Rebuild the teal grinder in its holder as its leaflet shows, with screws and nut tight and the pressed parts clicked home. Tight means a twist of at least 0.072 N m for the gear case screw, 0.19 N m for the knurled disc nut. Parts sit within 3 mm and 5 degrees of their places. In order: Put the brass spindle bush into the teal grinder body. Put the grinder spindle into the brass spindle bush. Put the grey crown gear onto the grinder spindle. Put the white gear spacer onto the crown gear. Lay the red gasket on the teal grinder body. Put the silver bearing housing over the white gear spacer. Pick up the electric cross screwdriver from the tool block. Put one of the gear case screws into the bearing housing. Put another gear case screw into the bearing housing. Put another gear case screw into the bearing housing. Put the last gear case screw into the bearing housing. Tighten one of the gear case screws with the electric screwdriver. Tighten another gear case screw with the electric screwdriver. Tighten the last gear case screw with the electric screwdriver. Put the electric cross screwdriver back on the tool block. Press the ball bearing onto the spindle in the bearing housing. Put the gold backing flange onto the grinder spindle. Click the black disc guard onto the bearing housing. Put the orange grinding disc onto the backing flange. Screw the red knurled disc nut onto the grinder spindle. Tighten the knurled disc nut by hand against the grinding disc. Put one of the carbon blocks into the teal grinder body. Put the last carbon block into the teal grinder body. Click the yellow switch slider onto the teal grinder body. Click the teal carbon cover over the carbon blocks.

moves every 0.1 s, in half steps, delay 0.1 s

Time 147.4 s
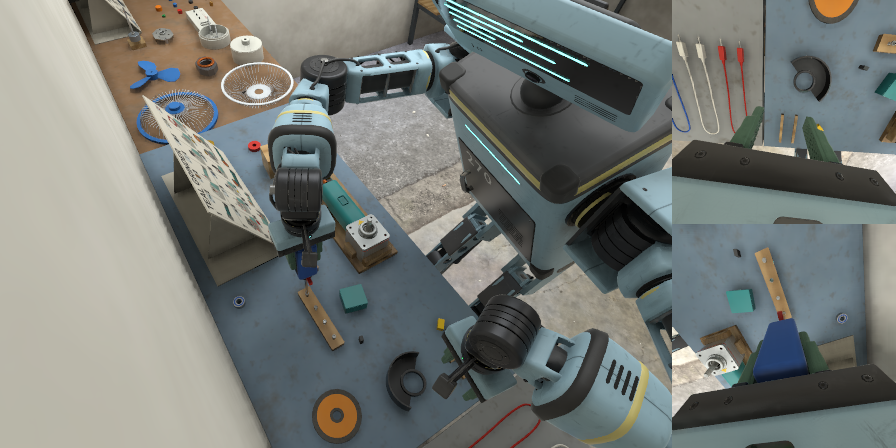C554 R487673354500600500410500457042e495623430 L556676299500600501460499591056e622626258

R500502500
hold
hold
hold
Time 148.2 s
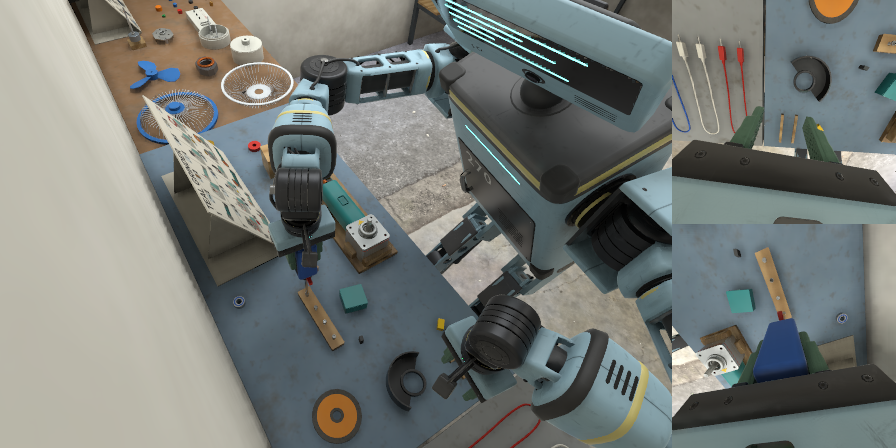C554 R487673354500600500410500457042e495623430 L556676299500600501460499591056e622626258

hold
hold
hold
hold
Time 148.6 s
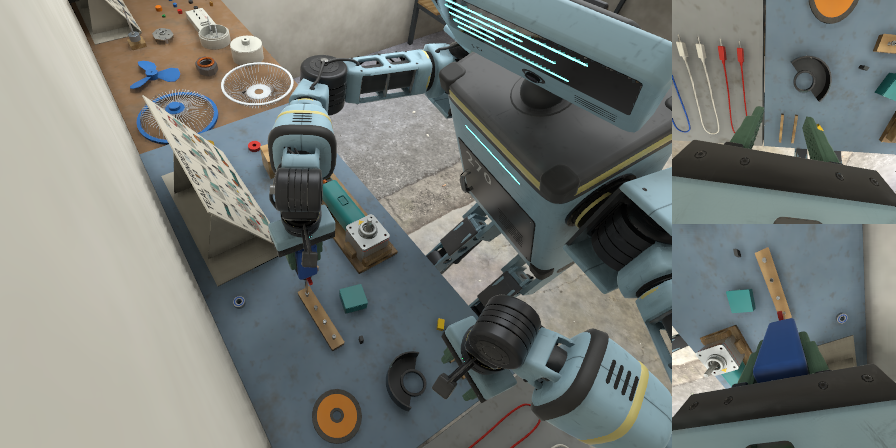C554 R487673354500600500410500457042e495623430 L556676299500600501460499591056e622626258

hold
hold
hold
hold
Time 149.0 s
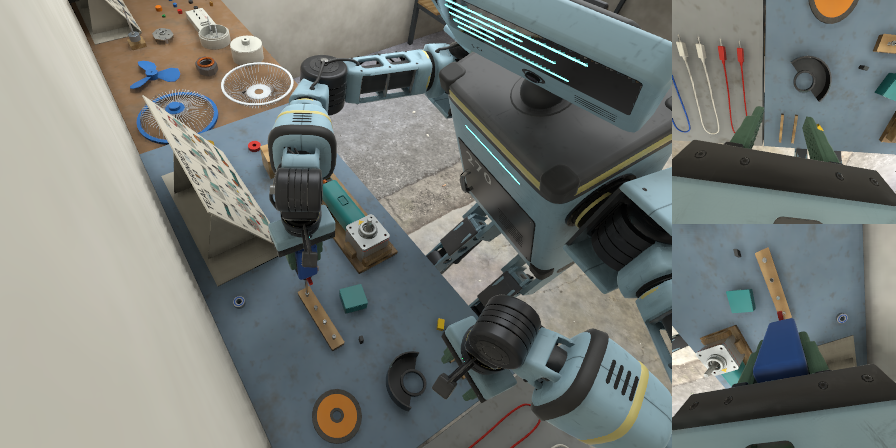C554 R487673354500600500410500457042e495623430 L556676299500600501460499591056e622626258

hold
hold
hold
hold
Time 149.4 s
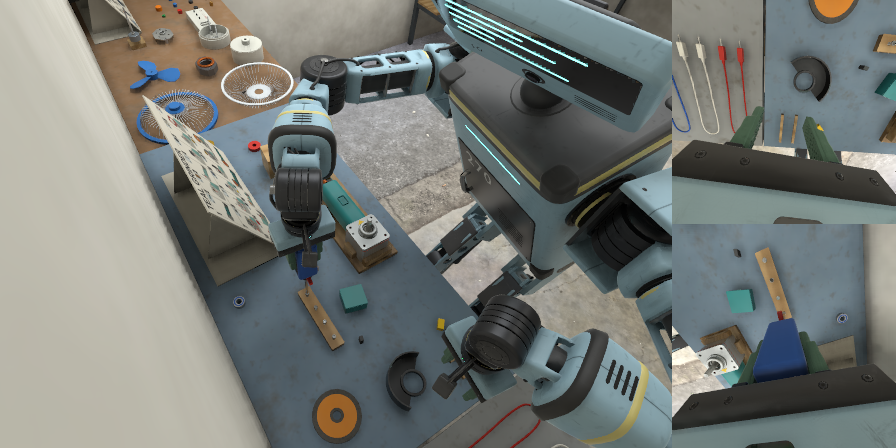C554 R487673354500600500410500457042e495623430 L556676299500600501460499591056e622626258

hold
hold
hold
hold
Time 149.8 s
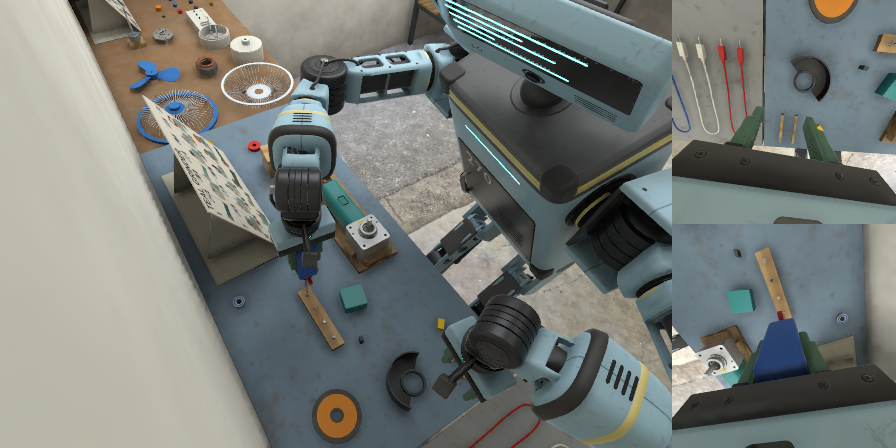C554 R487673354500600500410500457042e495623430 L556676299500600501460499591056e622626258

hold
hold
hold
hold
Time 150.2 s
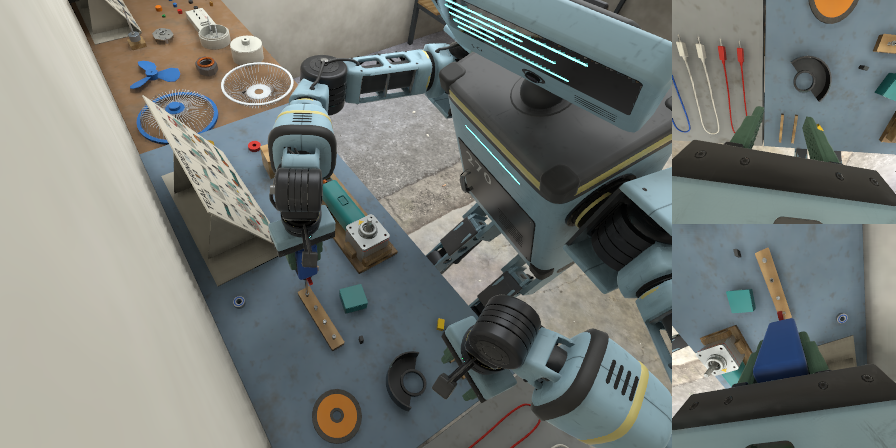C554 R487673354500600500410500457042e495623430 L556676299500600501460499591056e622626258

hold
hold
hold
hold
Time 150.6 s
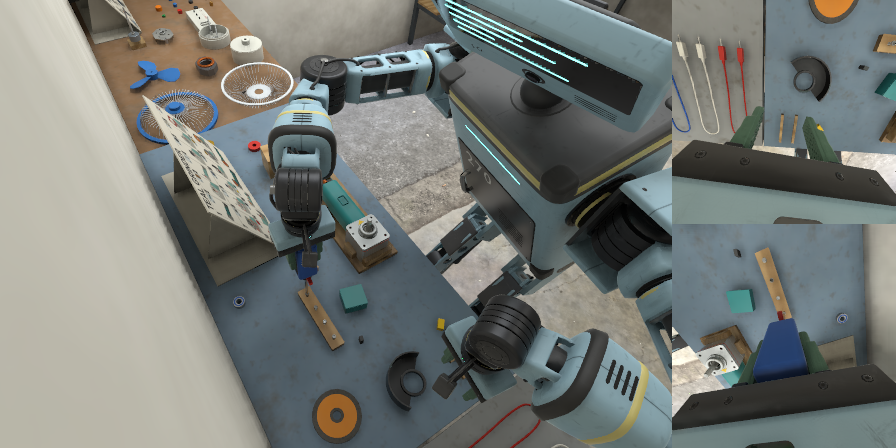C554 R487673354500600500410500457042e495623430 L556676299500600501460499591056e622626258

hold
hold
hold
hold
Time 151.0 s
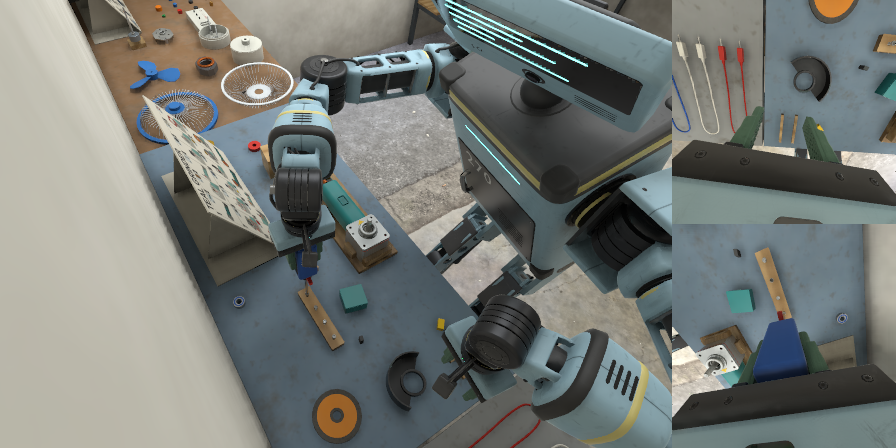C554 R487673354500600500410500457042e495623430 L556676299500600501460499591056e622626258

hold
hold
hold
hold
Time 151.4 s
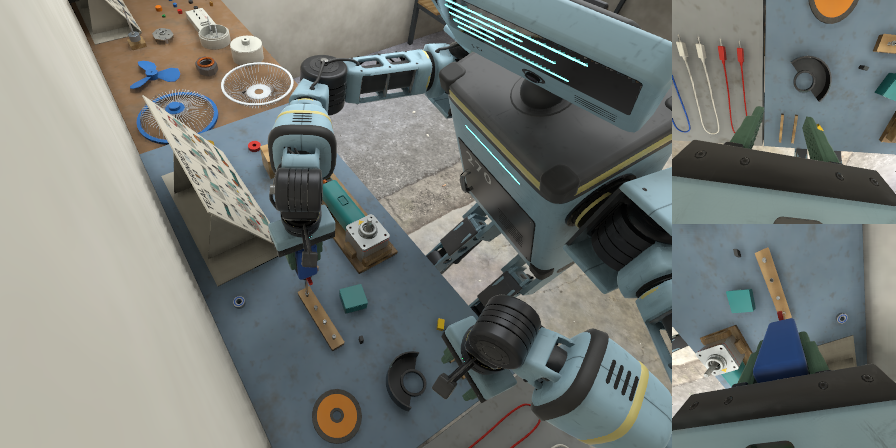C554 R487673354500600500410500457042e495623430 L556676299500600501460499591056e622626258

hold
hold
hold
hold
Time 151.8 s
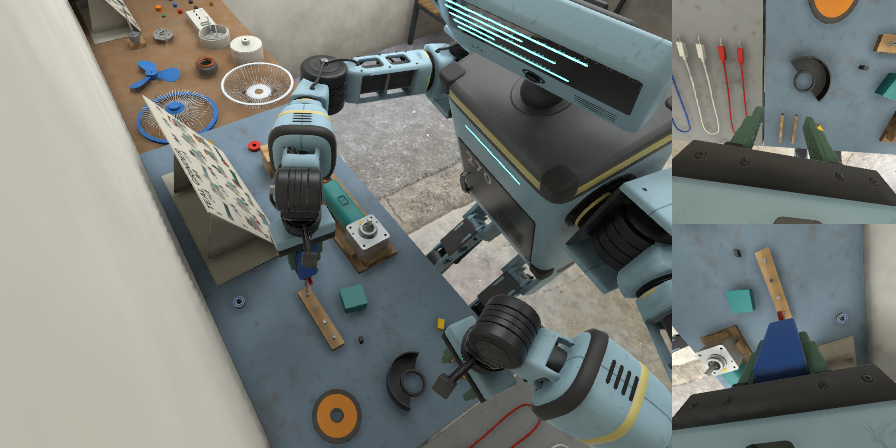C554 R487673354500600500410500457042e495623430 L556676299500600501460499591056e622626258

hold
hold
hold
hold
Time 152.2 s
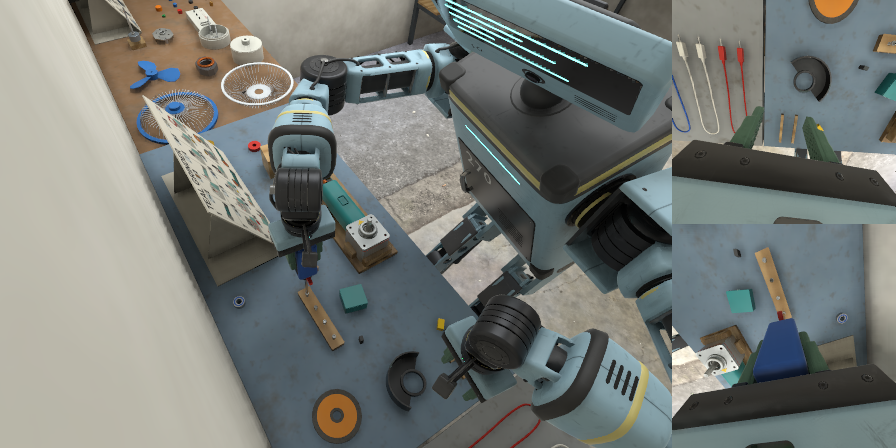C554 R487673354500600500410500457042e495623430 L556676299500600501460499591056e622626258

hold
hold
hold
hold
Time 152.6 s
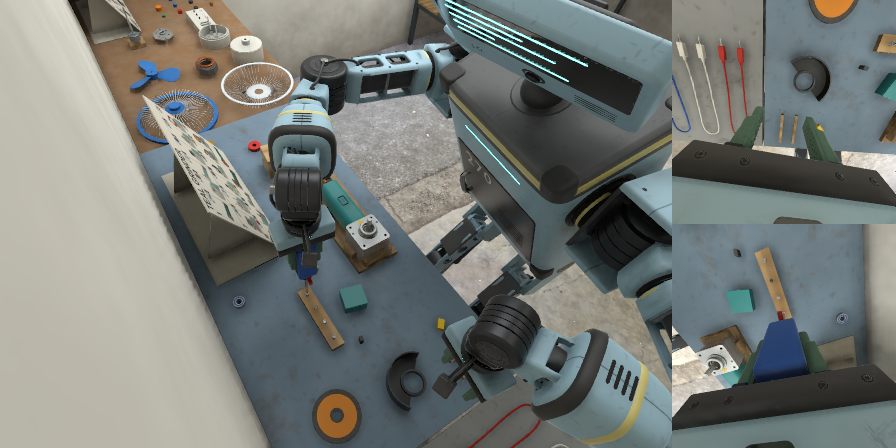C554 R487673354500600500410500457042e495623430 L556676299500600501460499591056e622626258

hold
hold
hold
hold
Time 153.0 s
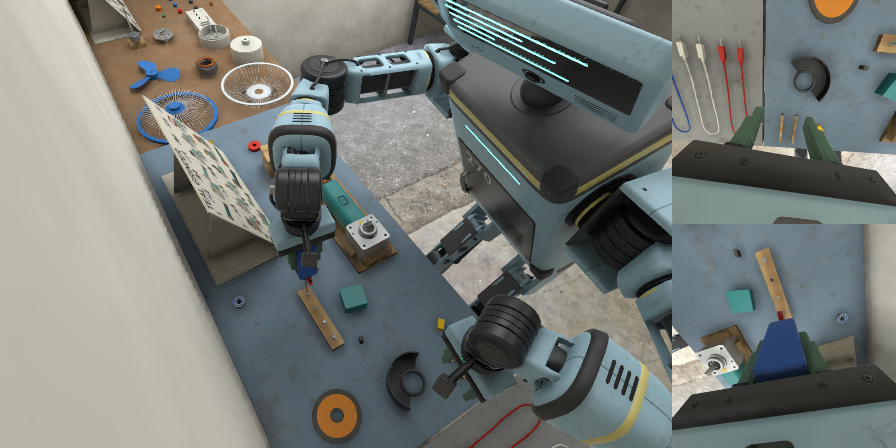C554 R487673354500600500410500457042e495623430 L556676299500600501460499591056e622626258

hold
hold
hold
hold
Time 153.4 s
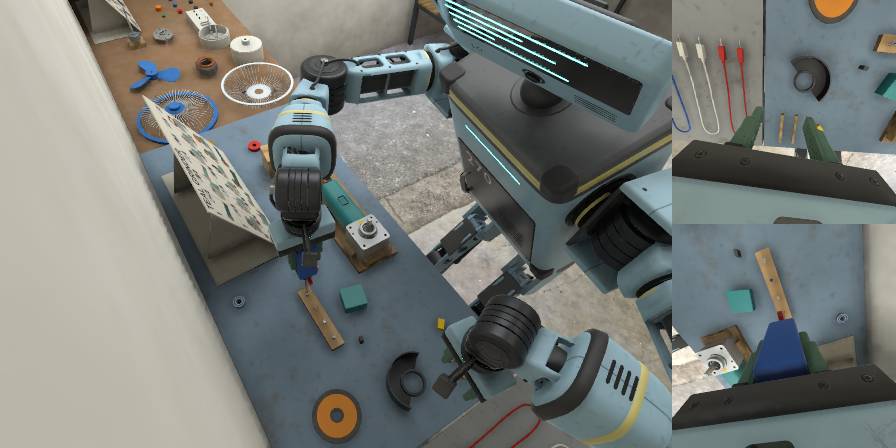C554 R487673354500600500410500457042e495623430 L556676299500600501460499591056e622626258

hold
hold
hold
hold
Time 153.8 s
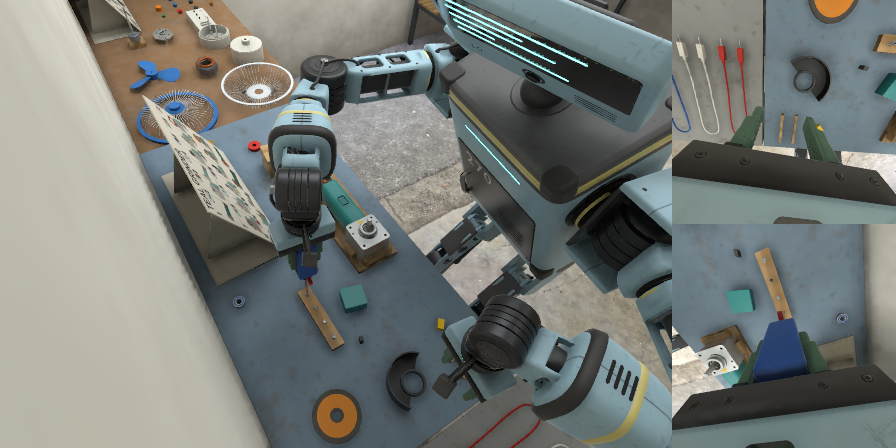C554 R487673354500600500410500457042e495623430 L556676299500600501460499591056e622626258

hold
hold
hold
hold
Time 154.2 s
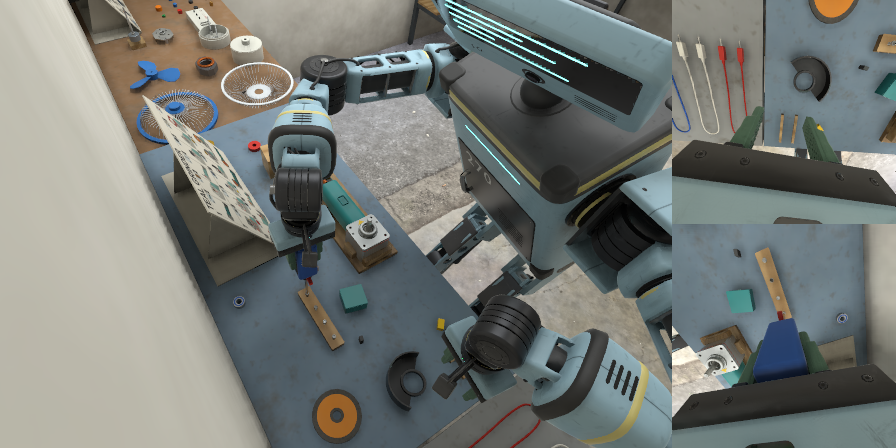C554 R487673354500600500410500457042e495623430 L556676299500600501460499591056e622626258

hold
hold
hold
hold
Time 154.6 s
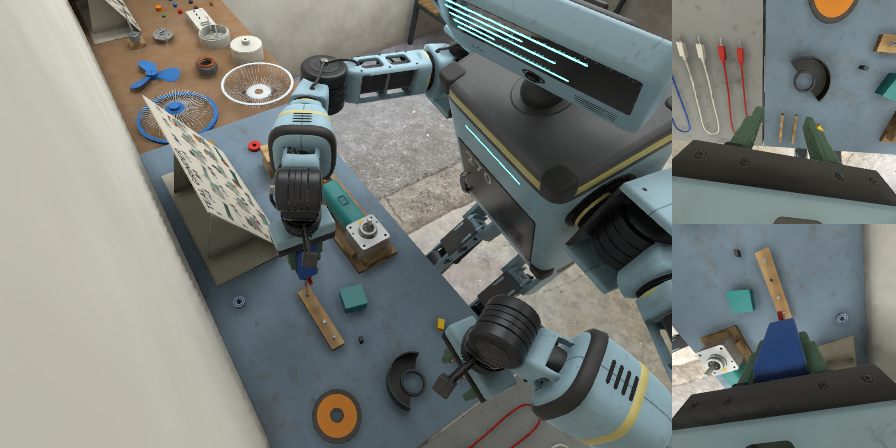C554 R487673354500600500410500457042e495623430 L556676299500600501460499591056e622626258

hold
hold
R500502500500504500500
R500502500500508500500
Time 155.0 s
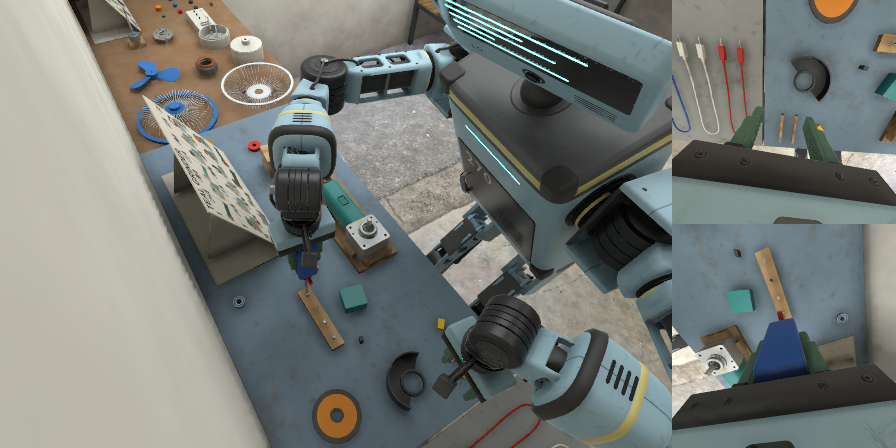C554 R487673354500600500410500457042e495623430 L556676299500600501460499591056e622626258

R500500500500512500500
R500500500500514500500
R500500500500514500500
R500500500500514500500
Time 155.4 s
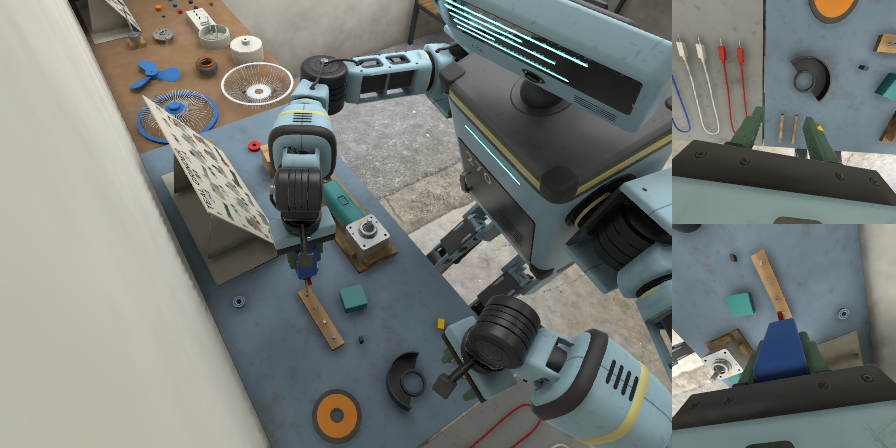C554 R487673354500600500406500465042e495623430 L556676299500600501460499591056e622626258

R500500500500514500500
R500500500500514500500
R500500500500514500500
R500500500500514500500
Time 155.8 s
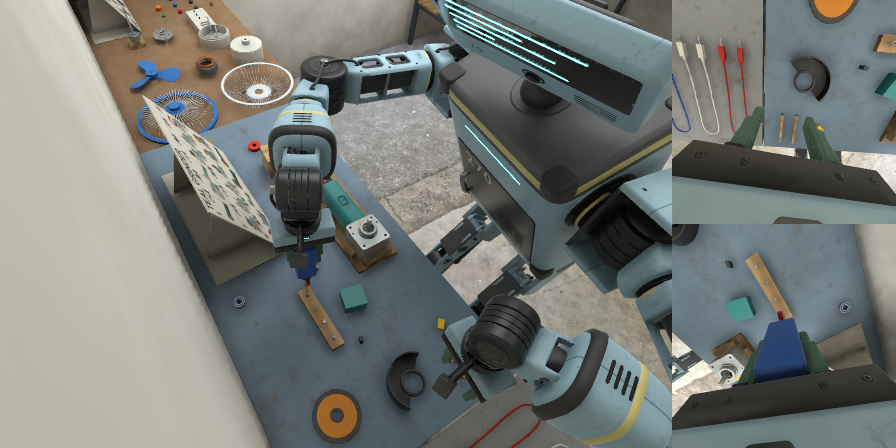C554 R487673354500600500403500475042e495623430 L556676299500600501460499591056e622626258

R500500500500514500500
R500500500500514500500
R500500500500514500500
R500500500500514500500
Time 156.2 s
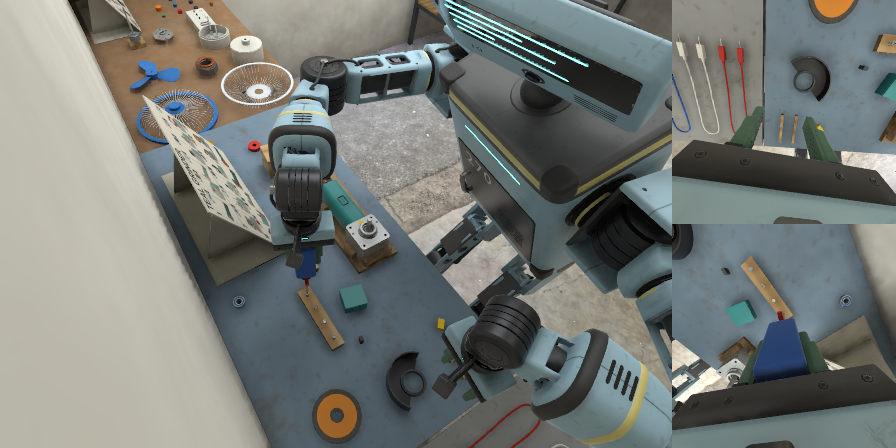C554 R487673354500600500401500485042e495623430 L556676299500600501460499591056e622626258

R500500500500514500500
R500500500500514500500
R500500500500514500500
R500500500500514500500
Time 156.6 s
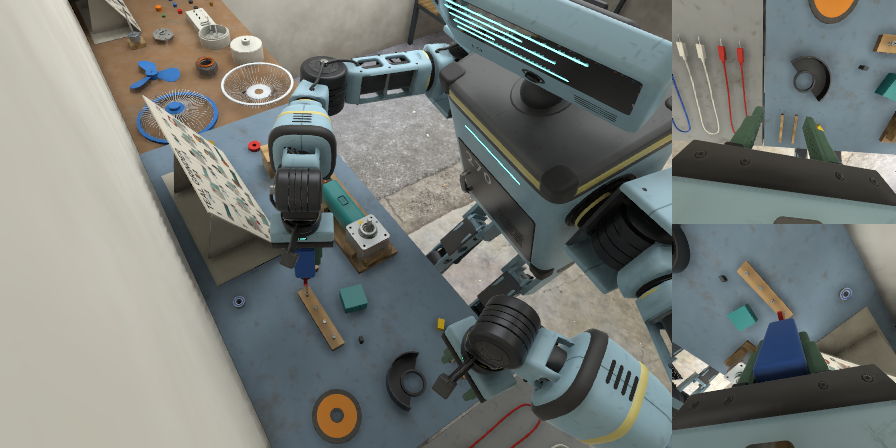C554 R487673354500600500400500495042e494623430 L556676299500600501460499591056e622626258

R500500500500514500500
R500500500500514500500
R500502500500514500500
R500500500500514500500
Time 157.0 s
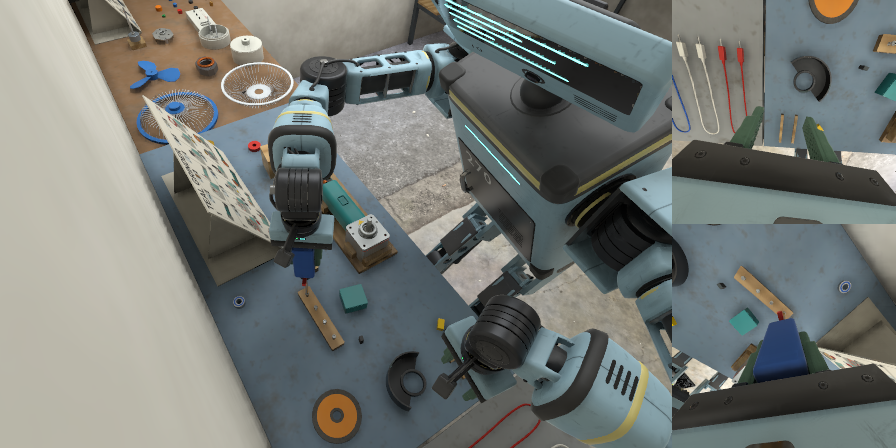C554 R487673354500600500400500507042e494624430 L556676299500600501460499591056e622626258

R500500500500514500500
R500500500500514500500
R500500500500514500500
R500500500500514500500
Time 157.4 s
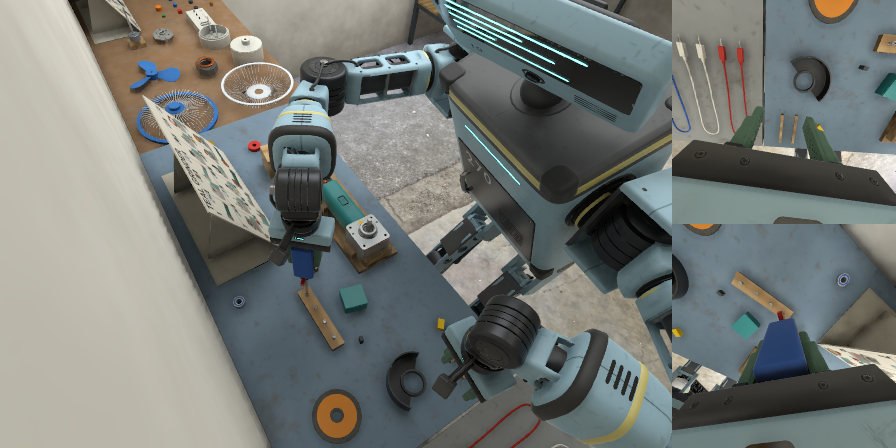C554 R487673354500600500402500518042e494624430 L556676299500600501460499591056e622626258

R500500500500512500500
R500500500500512500500
R500500500500514500500
R500500500500514500500
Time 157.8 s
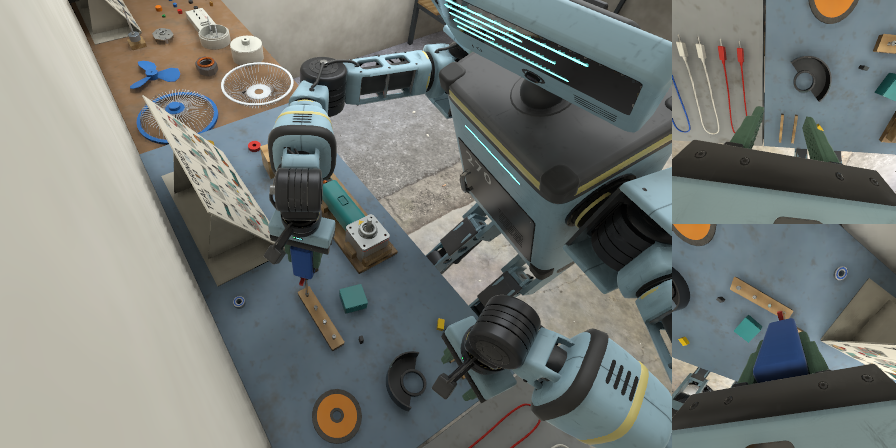C554 R487673354500600500404500527042e494624430 L556676299500600501460499591056e622626258

R500500500500514500500
R500500500500514500500
R500500500500514500500
R500500500500514500500
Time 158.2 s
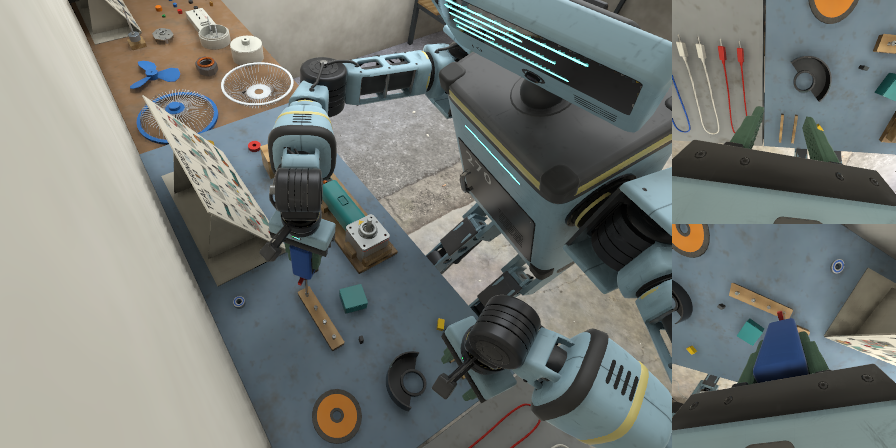C554 R487673354500600500407500537042e494624430 L556676299500600501460499591056e622626258

R500500500500514500500
R500500500500514500500
R500500500500514500500
R500500500500514500500
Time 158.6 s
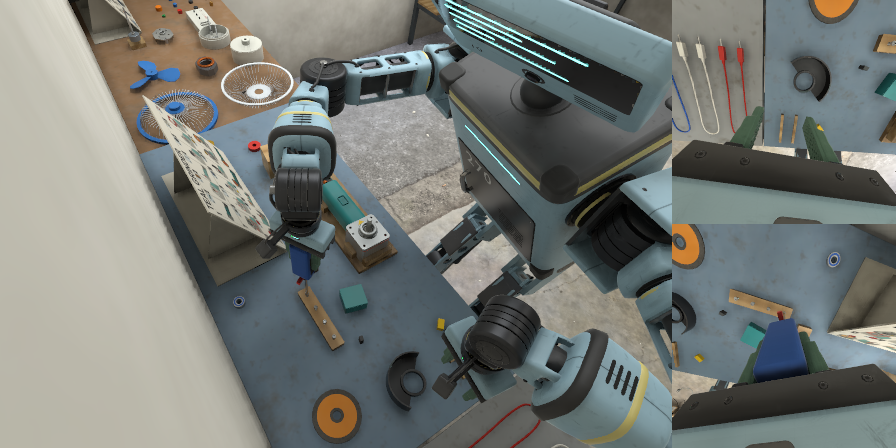C554 R487673354500600500412500547042e494624430 L556676299500600501460499591056e622626258

R500500500500514500500
R500500500500514500500
R500500500500514500500
R500500500500514500500
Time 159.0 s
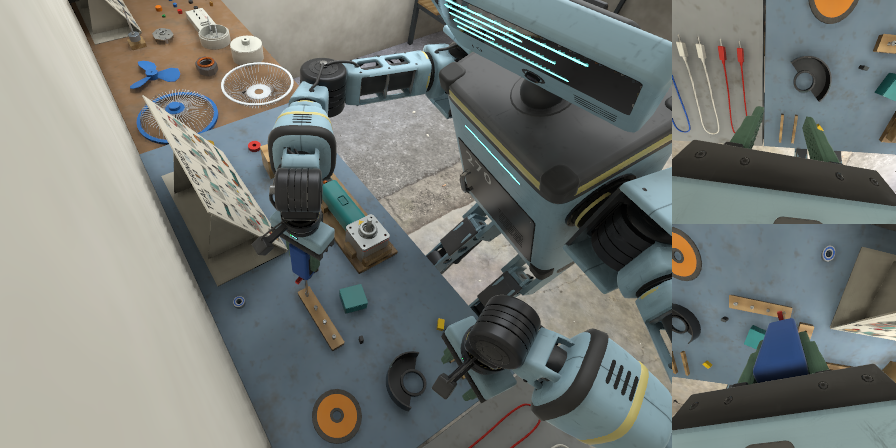C554 R487673354500600500417500556042e494624430 L556676299500600501460499591056e622626258

R500500500500514500500
R500500500500514500500
R500500500500510500500
hold
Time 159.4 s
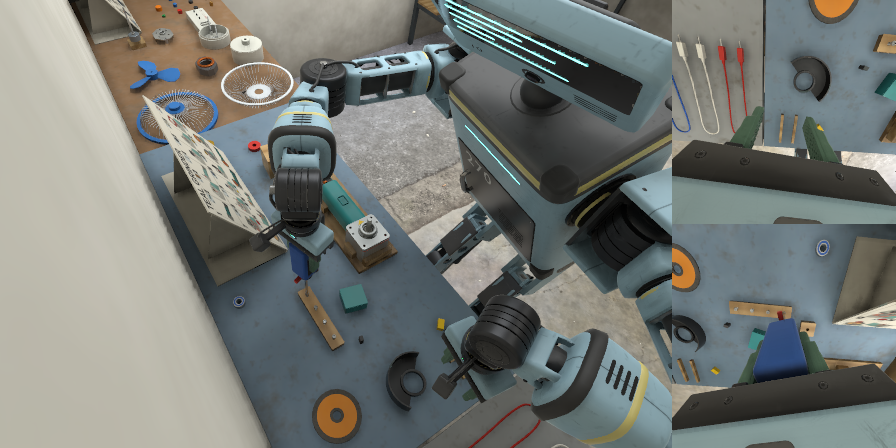C554 R487673354500600500423500564042e494624430 L556676299500600501460499591056e622626258

hold
hold
R500502500
R500504500
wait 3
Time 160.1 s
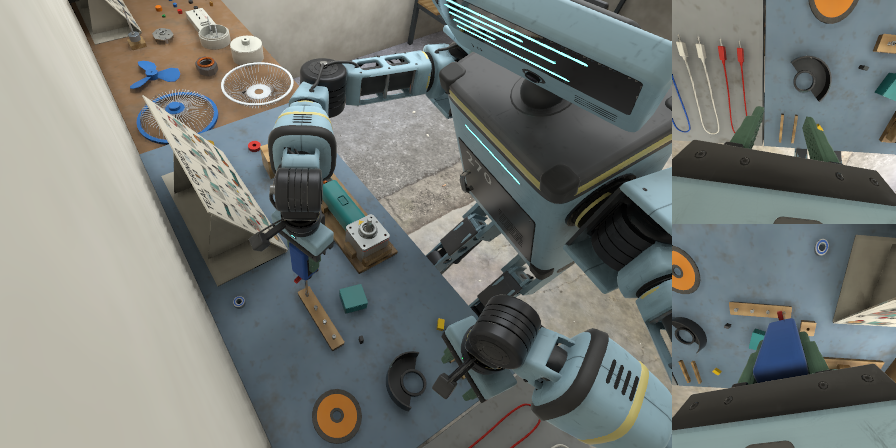C554 R487673354500600500424500565042e494625430 L556676299500600501460499591056e622626258

hold
hold
hold
hold
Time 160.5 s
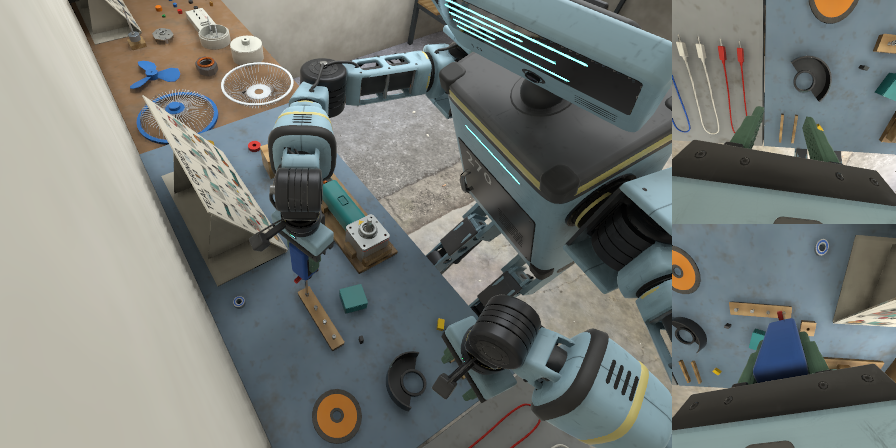C554 R487673354500600500424500565042e494625430 L556676299500600501460499591056e622626258

hold
hold
hold
hold
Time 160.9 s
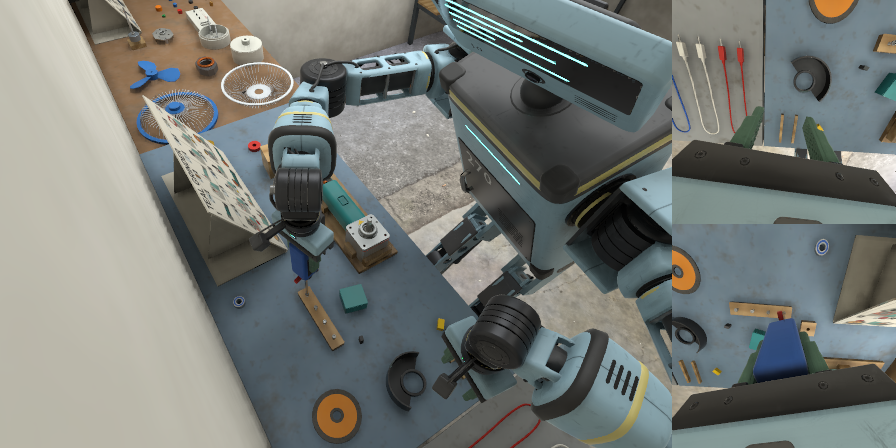C554 R487673354500600500424500565042e494625430 L556676299500600501460499591056e622626258

hold
hold
hold
hold
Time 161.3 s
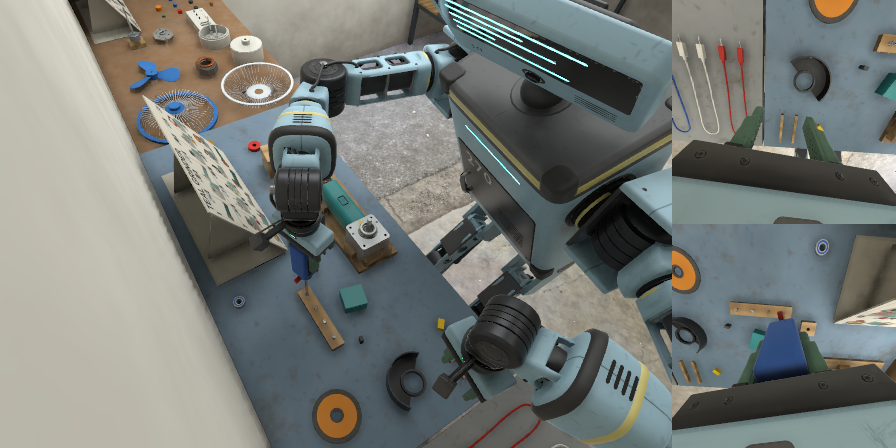C554 R487673354500600500424500565042e494625430 L556676299500600501460499591056e622626258

hold
R499502502
R499500502
hold
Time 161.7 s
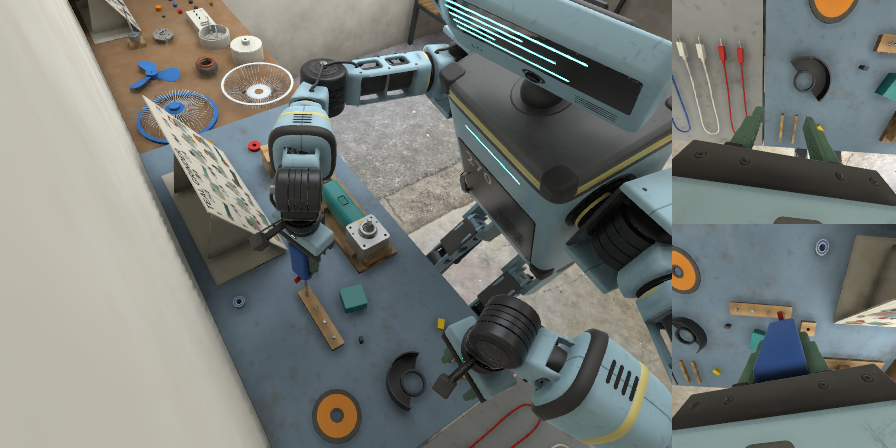C554 R487673354500600500424500565042e494625430 L556676299500600501460499591056e622626258

R500498500
hold
hold
hold
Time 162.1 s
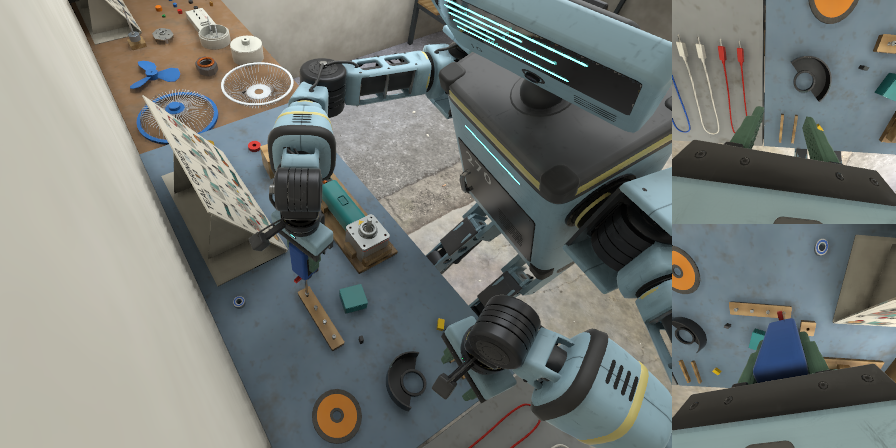C554 R487673354500600500424500565042e494625430 L556676299500600501460499591056e622626258

hold
hold
hold
hold
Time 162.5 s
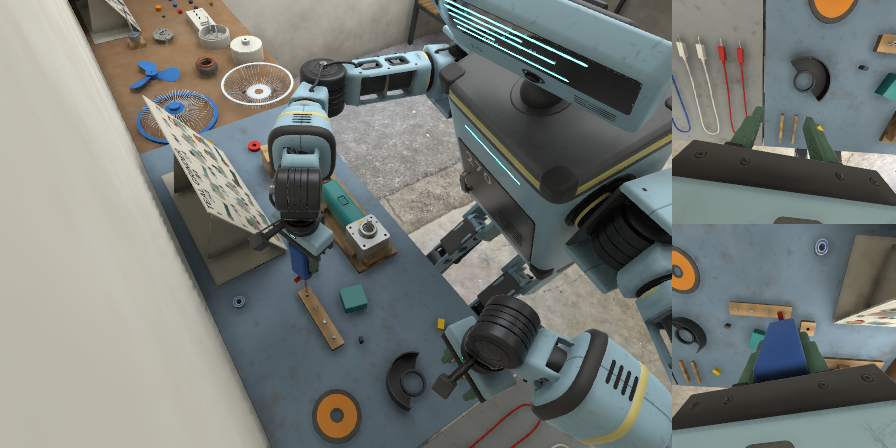C554 R487673354500600500424500565042e494625430 L556676299500600501460499591056e622626258

R500500500
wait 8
R500498500
hold
hold
hold
hold
hold
hold
hold
R500496500
hold
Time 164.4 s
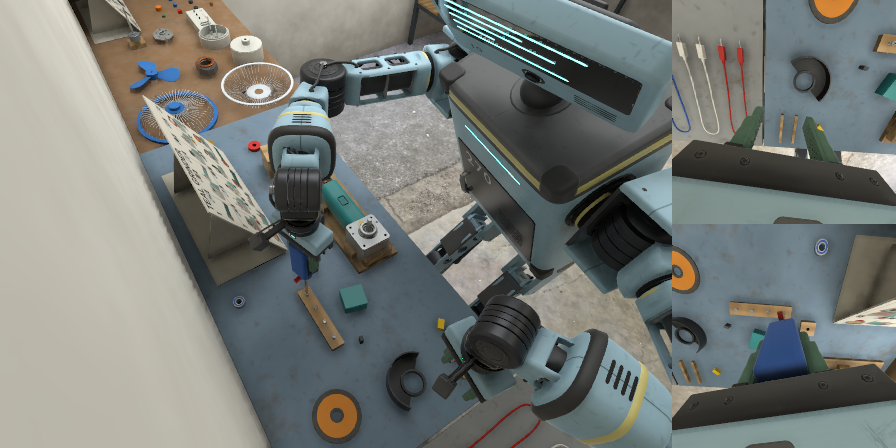C554 R487673354500600500424500565042e494625430 L556676299500600501460499591056e622626258

hold
hold
hold
hold
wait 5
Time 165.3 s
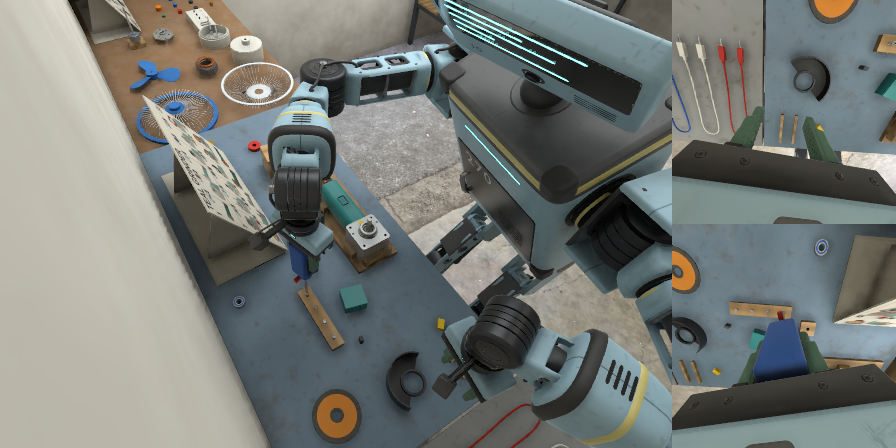C554 R487673354500600500424500565042e494624430 L556676299500600501460499591056e622626258

hold
R502496501
R502494501
R500494500
R500494500
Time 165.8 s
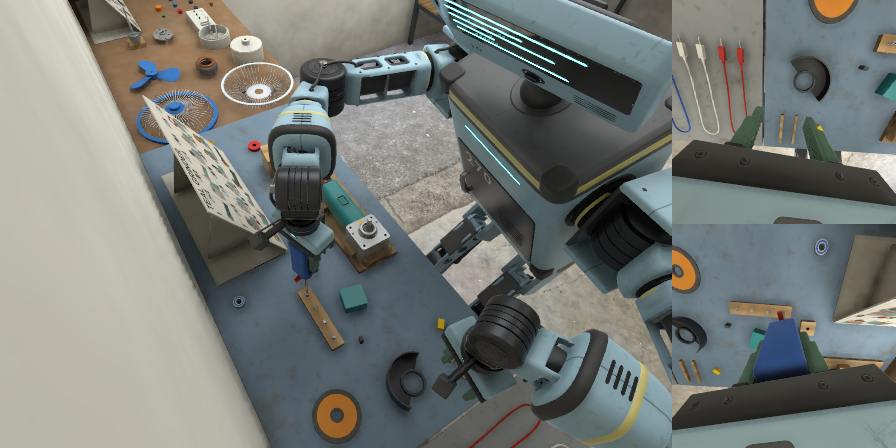C554 R487672354500600500424500565042e494624430 L556676299500600501460499591056e622626258

R500494500
R500494500
R500494500
R500494500
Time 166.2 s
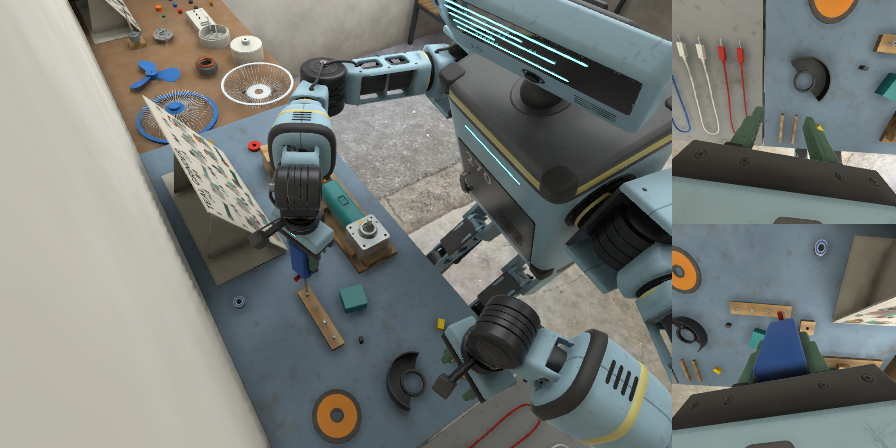C554 R487672354500600500424500565042e494624430 L556676299500600501460499591056e622626258

R500494500
R500494500
R500494500
R500494500
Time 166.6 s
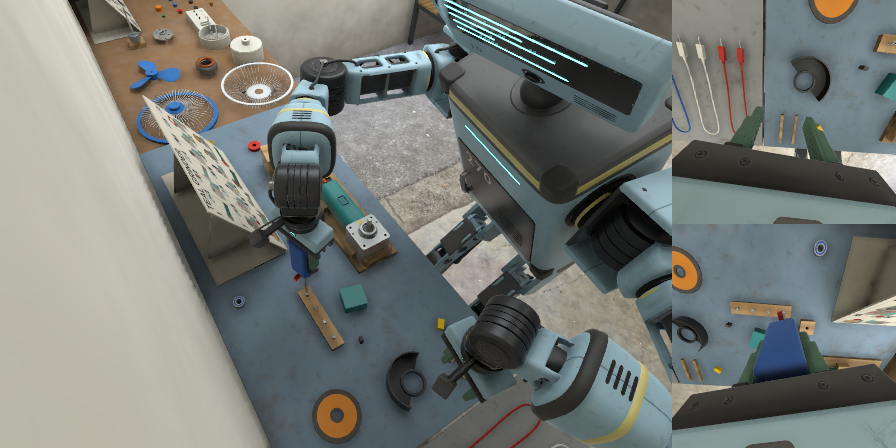C554 R487671354500600500424500565042e495623430 L556676299500600501460499591056e622626258

R500494500
R502494501
R502494501
R500494500
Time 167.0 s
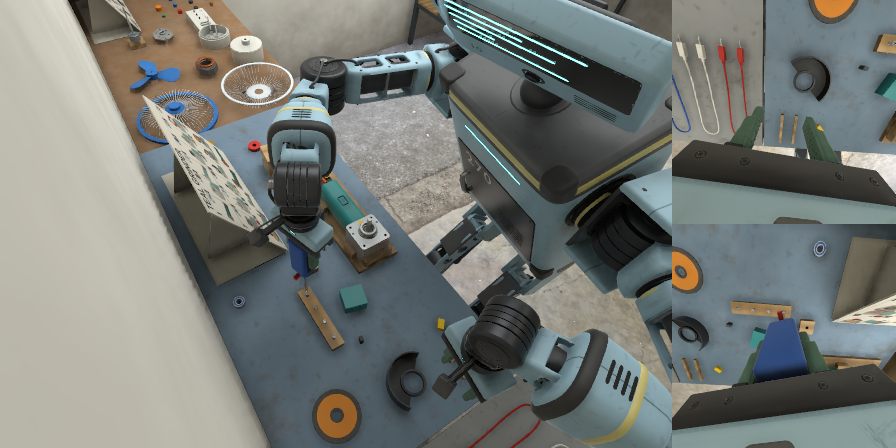C554 R487670354500600500424500565042e495623430 L556676299500600501460499591056e622626258

R500494500
R500494500
R500494500
R500494500
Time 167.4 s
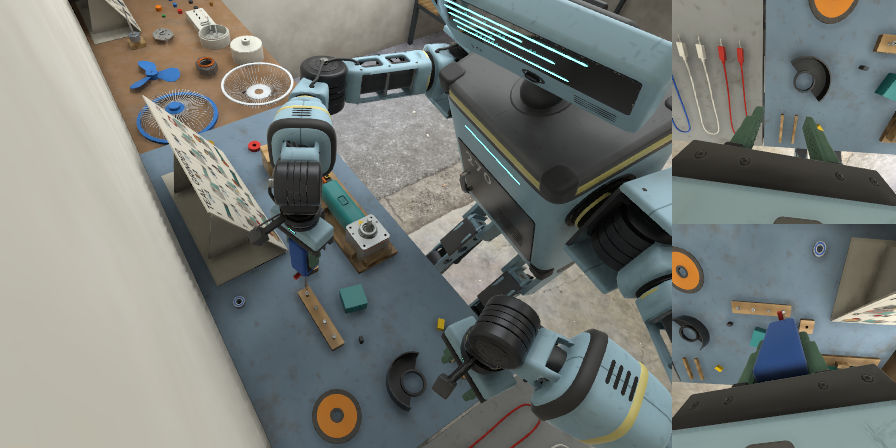C554 R487669354500600500424500565042e495623430 L556676299500600501460499591056e622626258

R502494501
R502494501
R500494500
hold
